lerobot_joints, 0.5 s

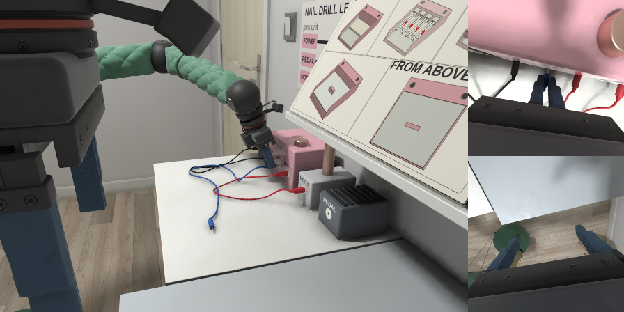R joints -66 82 94 116 100 -116 21, 475 -665 279, 0 0 -100, 0 -100 0, 110. L joints 95 21 -99 96 -109 77 -101, 844 -66 51, 38 1 -93, 1 -100 0, 10. Torso joints 511. Base. Camera 531 -870 411, 23 90 -37, 97 -25 -1
{"right_j1.pos": -66.1, "right_j2.pos": 82.2, "right_j3.pos": 94.0, "right_j4.pos": 116.2, "right_j5.pos": 99.7, "right_j6.pos": -115.6, "right_j7.pos": 20.5, "right_grip.pos": 100, "left_j1.pos": 94.5, "left_j2.pos": 21.1, "left_j3.pos": -99.1, "left_j4.pos": 95.7, "left_j5.pos": -108.9, "left_j6.pos": 76.8, "left_j7.pos": -101.2, "left_grip.pos": 9, "t1.pos": 510.8, "forward.pos": 0.0, "left.pos": 0.0, "turn_left.pos": 0.0}

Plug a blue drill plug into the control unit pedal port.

{"right_j1.pos": -66.1, "right_j2.pos": 82.3, "right_j3.pos": 93.9, "right_j4.pos": 116.1, "right_j5.pos": 99.7, "right_j6.pos": -115.5, "right_j7.pos": 20.5, "right_grip.pos": 100, "left_j1.pos": 94.3, "left_j2.pos": 20.7, "left_j3.pos": -99.0, "left_j4.pos": 93.9, "left_j5.pos": -108.8, "left_j6.pos": 76.2, "left_j7.pos": -102.6, "left_grip.pos": 0, "t1.pos": 510.8, "forward.pos": 0.0, "left.pos": 0.0, "turn_left.pos": 0.0}
